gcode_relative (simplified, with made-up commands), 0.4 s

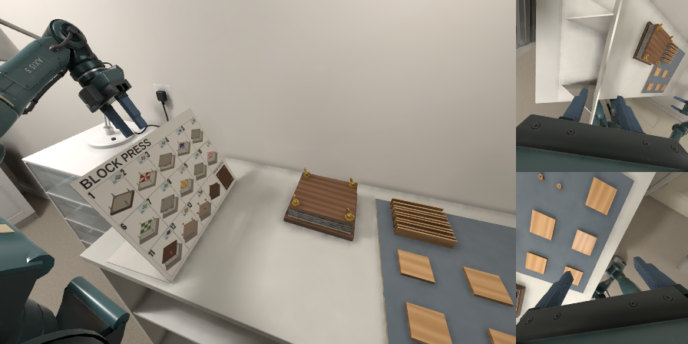R 399 -330 187, 0 -1 -100, -70 -71 0, 110. L 411 552 293, 10 -49 -86, 17 -85 50, 50. Base. Head 29 36. Camera 106 42 527, 71 39 -58, 48 -88 0

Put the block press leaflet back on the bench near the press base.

T2 G91 G1 X0.5 Y3.9 Z-2.6
